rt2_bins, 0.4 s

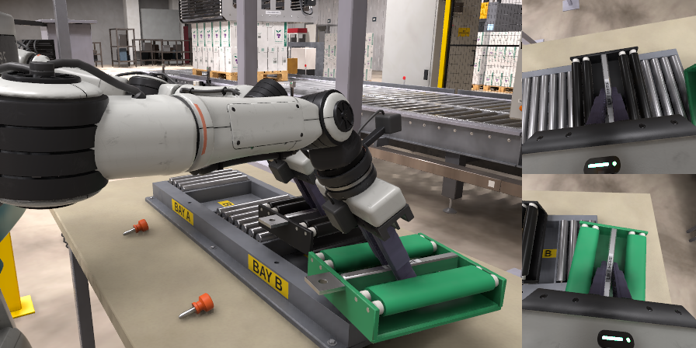R 687 -248 106, 51 10 -85, 17 -98 -1, 14. L 670 15 97, 49 18 -85, 34 -94 0, 14. Base. Camera 382 -782 413, 19 94 -27, 98 -20 0

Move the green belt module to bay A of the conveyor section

0 129 111 129 128 128 125 255 131 117 110 128 128 127 255 128 128 128
